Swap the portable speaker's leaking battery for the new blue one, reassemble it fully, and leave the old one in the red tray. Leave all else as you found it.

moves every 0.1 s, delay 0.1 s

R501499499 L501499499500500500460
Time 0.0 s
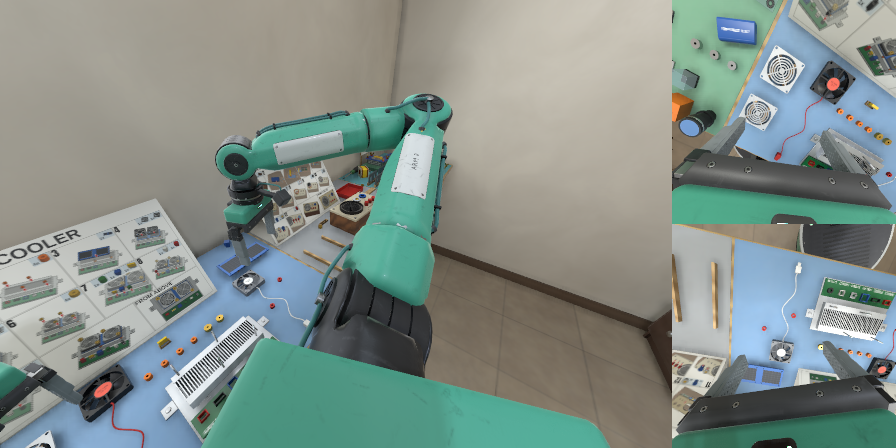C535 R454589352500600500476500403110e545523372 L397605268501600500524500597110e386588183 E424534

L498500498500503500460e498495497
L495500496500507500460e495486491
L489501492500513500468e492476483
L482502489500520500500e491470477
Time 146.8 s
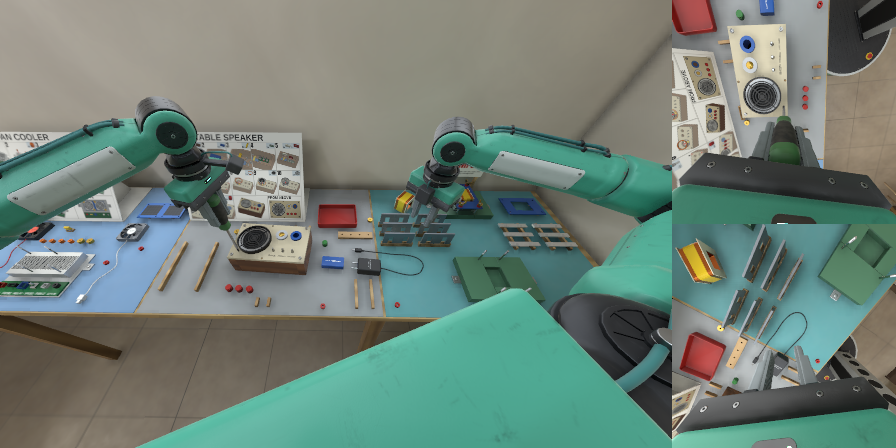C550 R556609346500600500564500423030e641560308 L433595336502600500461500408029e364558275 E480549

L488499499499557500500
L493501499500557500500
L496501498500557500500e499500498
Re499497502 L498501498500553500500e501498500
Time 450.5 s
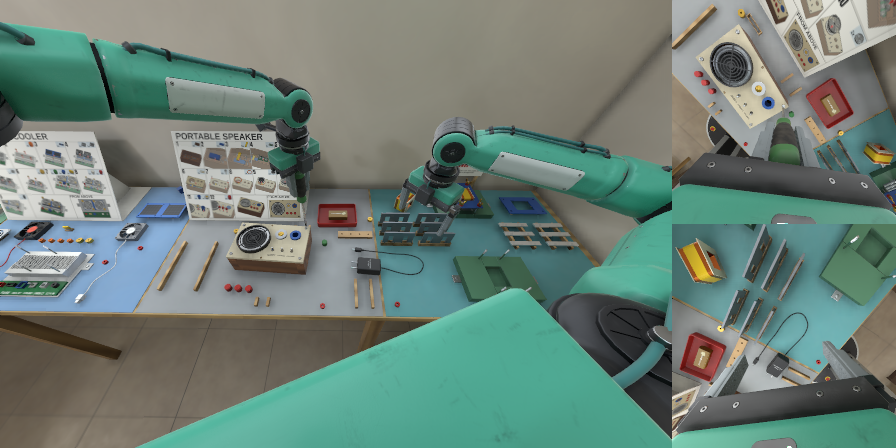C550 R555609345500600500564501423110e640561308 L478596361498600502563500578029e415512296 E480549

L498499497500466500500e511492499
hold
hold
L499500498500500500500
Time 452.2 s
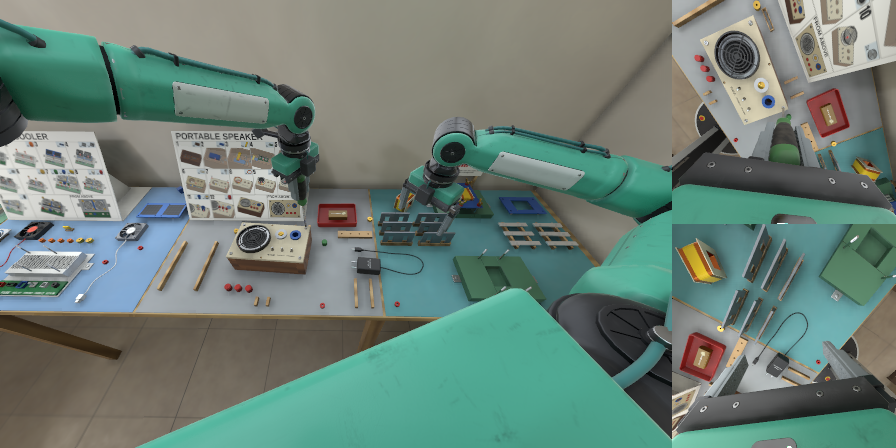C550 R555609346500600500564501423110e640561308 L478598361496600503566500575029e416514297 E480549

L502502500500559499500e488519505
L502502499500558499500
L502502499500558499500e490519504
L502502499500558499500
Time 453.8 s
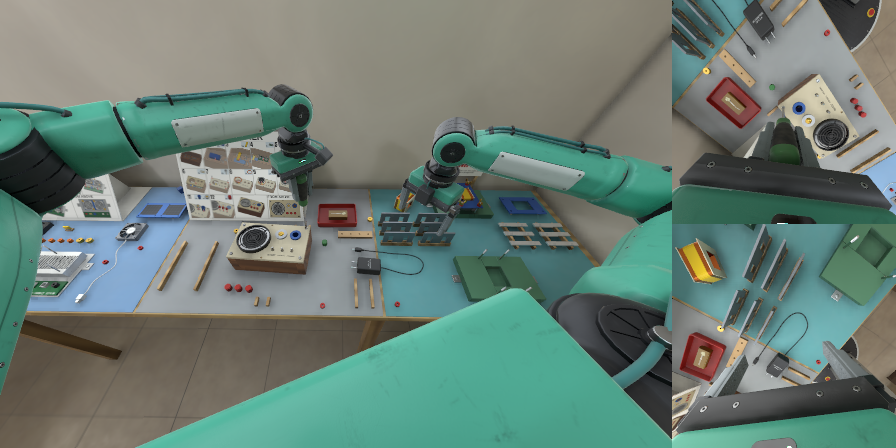C550 R555609346500600500564501423110e640561308 L479599359501600497409499459029e406537302 E480549

L497501499500554499500e500508502
L498496499500534499500
L499490499500507499500
L501490499501477499500
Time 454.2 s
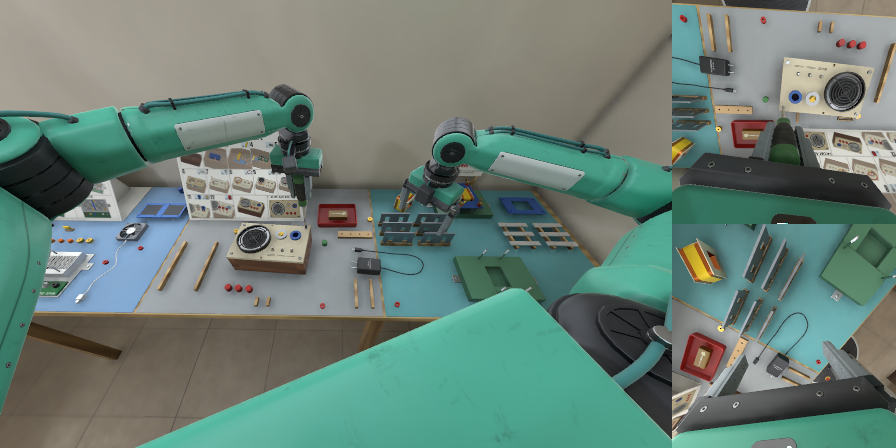C550 R555609346500600500564501423110e640561308 L479599358499600496402499518029e405539302 E480549

L501495498501454499500e501493499
L501498498500444499500e501493499
L501498500500444500500
L502499500500443500500e504492500
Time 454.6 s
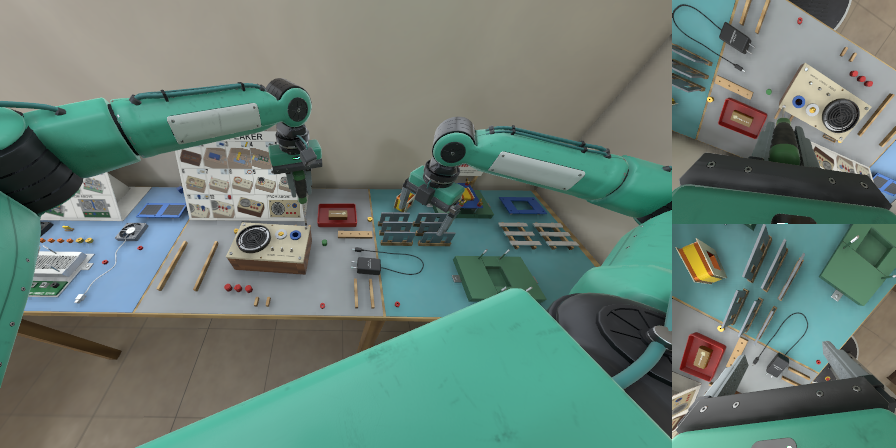C550 R555609345500600500564501423110e640561308 L479596359502600497407501463029e405536301 E480549

L502499500500443500500
L501498500501443500500e502490498
L500499501501443500500e504488498
L499498501500443500500
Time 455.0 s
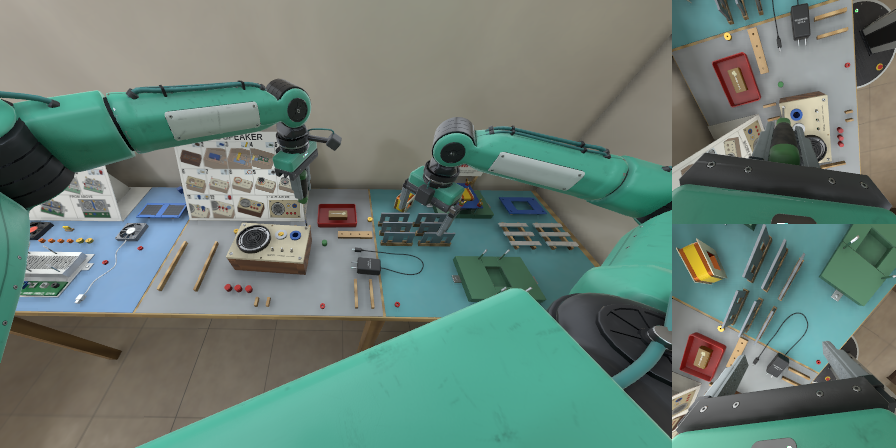C550 R555609345500600500564501423110e640561308 L480596359504600499467500406029e405532300 E480549

L499498501500442499500e505490499
L498499501500442500500
L498499500500442500500e507487498
L498499500501442500500
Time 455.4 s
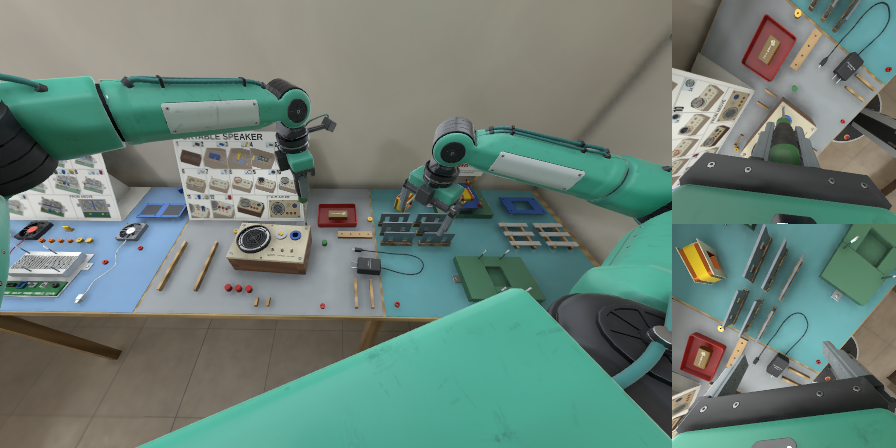C550 R555609345500600500564501423110e640561308 L480596360503600502559500419029e407525299 E480549

L497498500501443500500e509485498
L497499499500443499500
L497498499500442499500e511485497
L497499499500443500500
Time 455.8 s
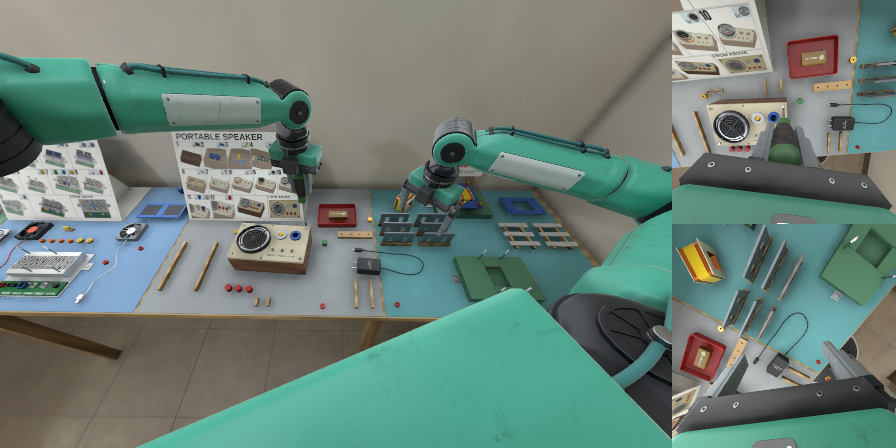C550 R555609345500600500564501423110e640561308 L479596361501600504598500482029e410520298 E480549

L497498498501443501500e514485497
L497499497501442500500
L497500497500443500500e514488498
L497500497500443500500
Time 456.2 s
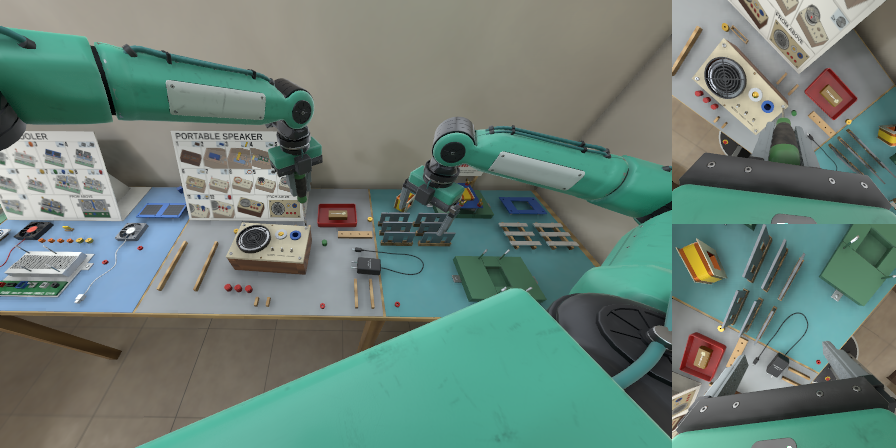C550 R555609345500600500564501423110e640561308 L478596361498600503578500562029e414513296 E480549

L499500496501447500500e515488497
L499499497501466500500e510492498
hold
hold
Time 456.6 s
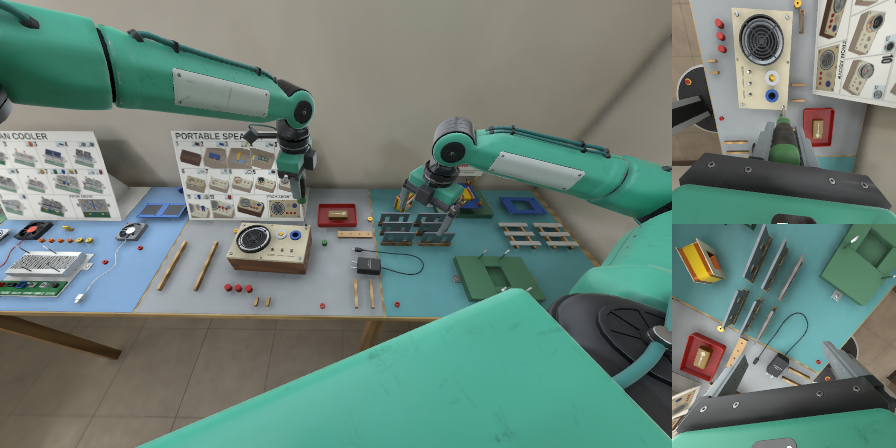C550 R555609346500600500564501423110e640561308 L478597360496600501516500599029e420508295 E480549

L499499498500500500500
hold
hold
hold
hold
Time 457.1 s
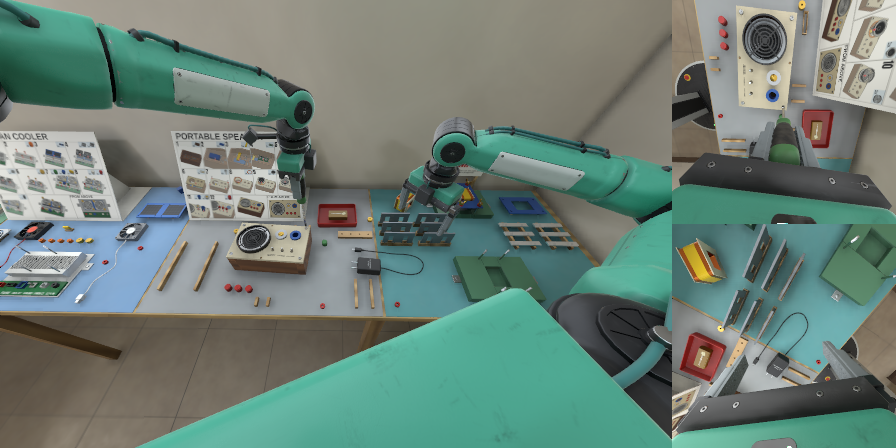C550 R555609345500600500564501423110e640561308 L478597360496600501516500599029e420508295 E480549

L499501498
L499503498
L499505498
L500506499500504499500
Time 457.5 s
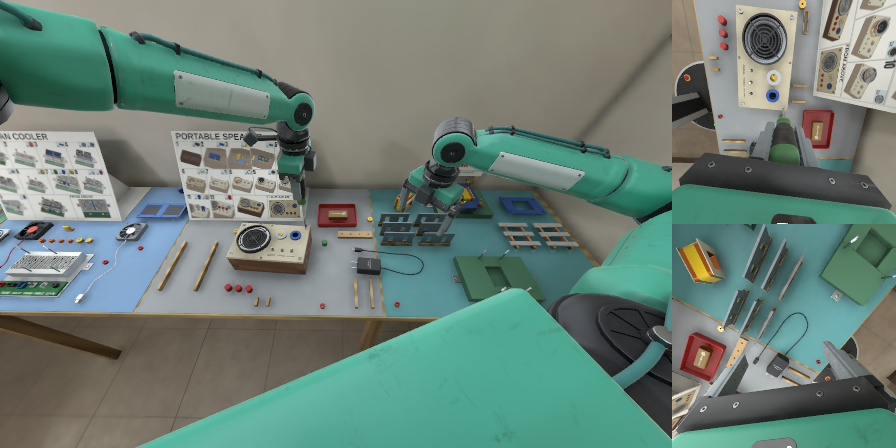C550 R555609345500600500564501423110e640561308 L478598360496600501516500599029e420508295 E480549

L500504500500524499500e496511505
L501502500499545500500e491515506
L501502501499556500500
L501502501499558499500e486520506
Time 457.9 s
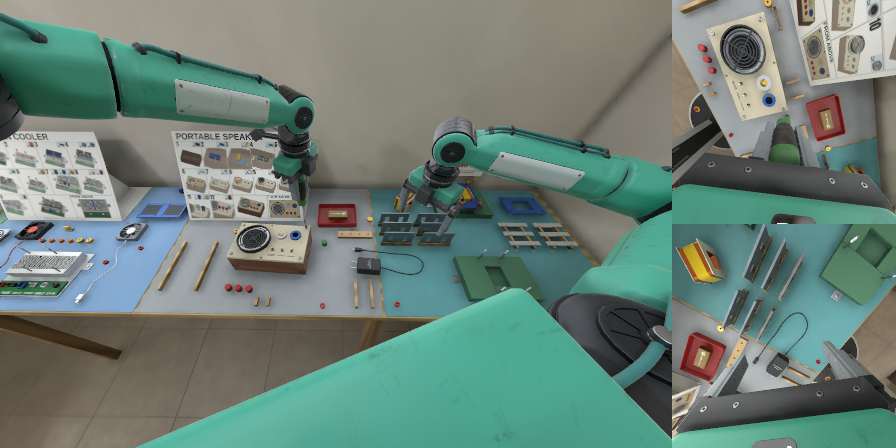C550 R555609346500600500564501423110e640561308 L478599361496600503557500582029e418511296 E480549

L501502500499558499500
L502502499500559499500e488519505
L502502499500559499500
L502502499499558499500e490520505
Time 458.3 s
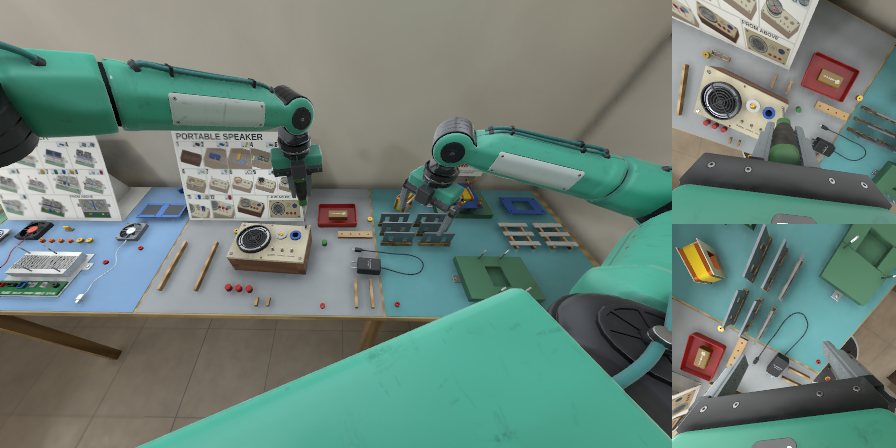C550 R555609346500600500564501423110e640561308 L479599361499600504600501510029e412518298 E480549

L502502498499559499500
L502502498500559499500e492519504
L502502497500558499500
L501502497500558499500e494518504
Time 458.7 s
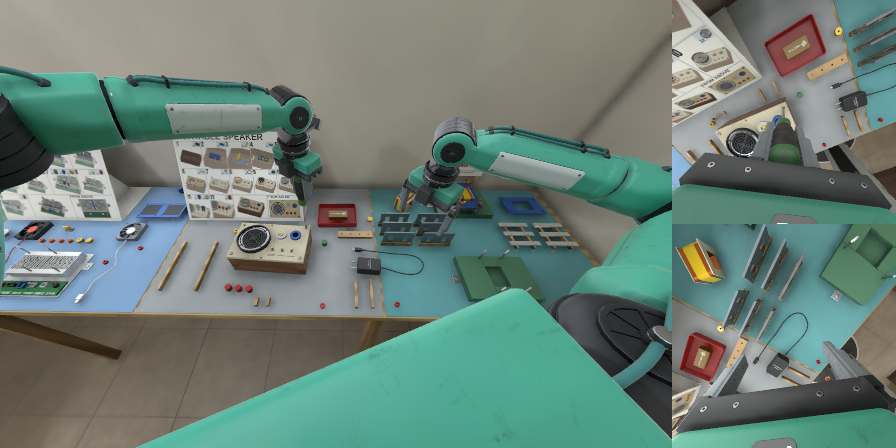C550 R555609346500600500564501423110e640561308 L480599361502600503572501431029e408525299 E480549

L501502497499559499500
L500502497499558499500e497516504
L500502496500559499500
L499502496500559499500e497515503
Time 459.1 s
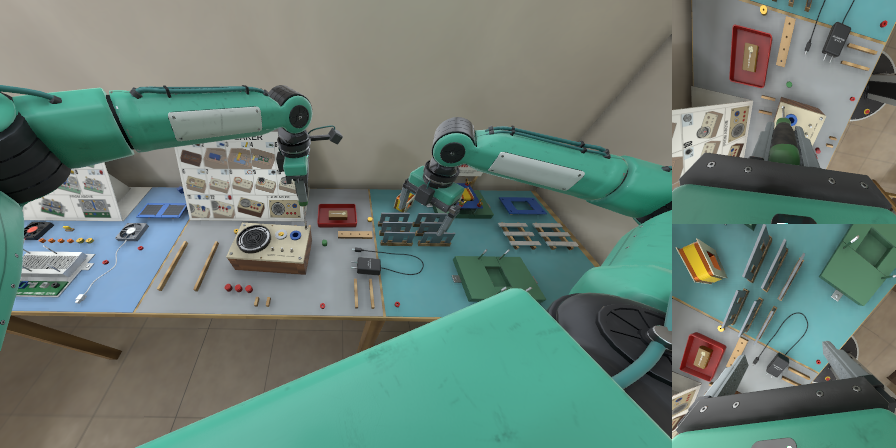C550 R555609346500600500564501423110e640561308 L480599360503600500493500400029e406531301 E480549

L499502497500558499500e499514503
L498502497499558499500
L498502497500558499500e500512503
L498502498500558499500
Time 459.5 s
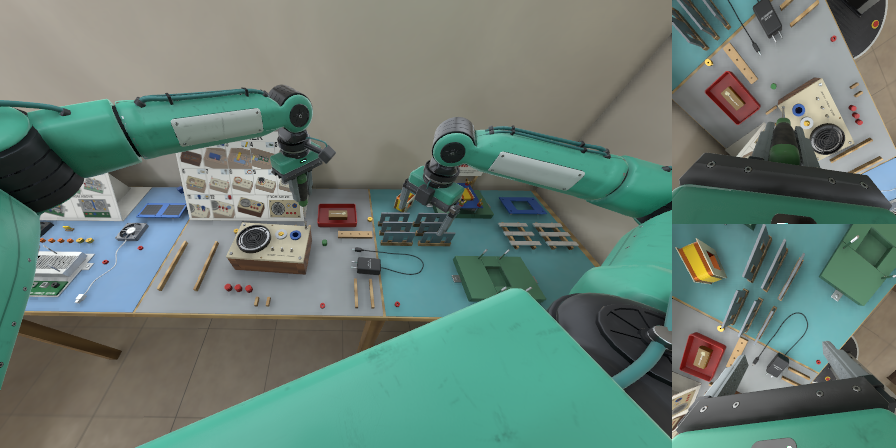C550 R555609346500600500564501423110e640561308 L480599359501600497420499440029e405536302 E480549

L498502498499559499500e502510503
L498501499499554499500
L498496499500533499500
L499491499500507498500
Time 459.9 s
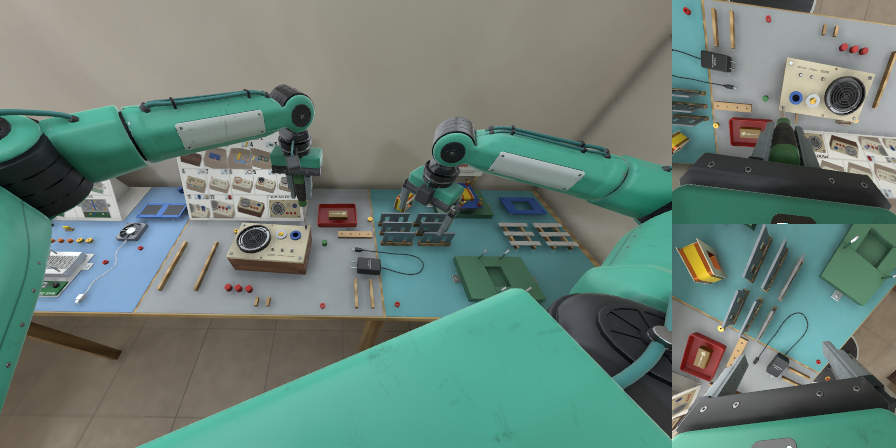C550 R555609346500600500564501423110e640561308 L479599359498600496401499515029e406539302 E480549

L500490499501477499500e501492499
L501494498501454500500e502491499
L502498498500444500500e502493499
L502499499500443499500
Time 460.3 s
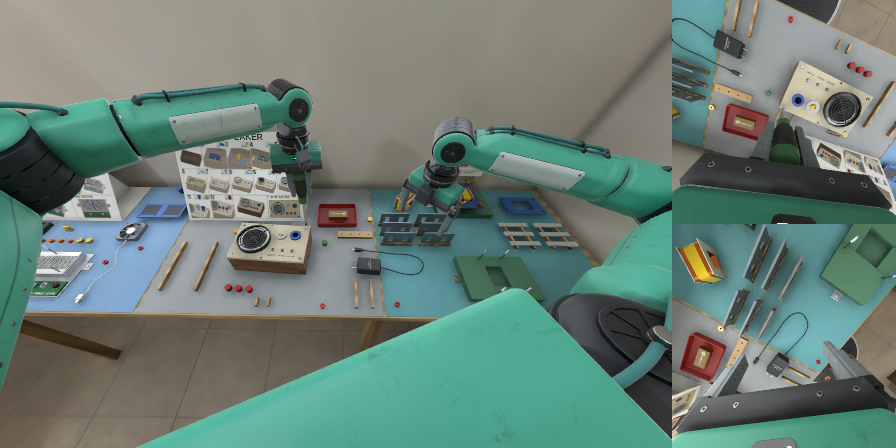C550 R555609345500600500564501423110e640561308 L479596358502600497407500463029e405536301 E480549

L501499501500443500500e502493499
L501499500500442500500
L501498500501443500500e503489498
L500498501501442500500
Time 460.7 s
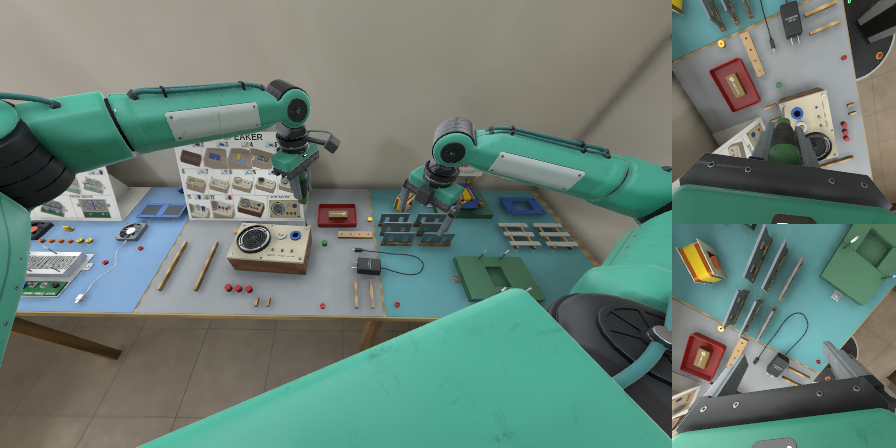C550 R555609345500600500564501423110e640561308 L480597359504600498457500410029e405533301 E480549

L500498501500443500500e505488498
L499499501500443500500
L498499501500442500500e506487498
L498499500500442500500
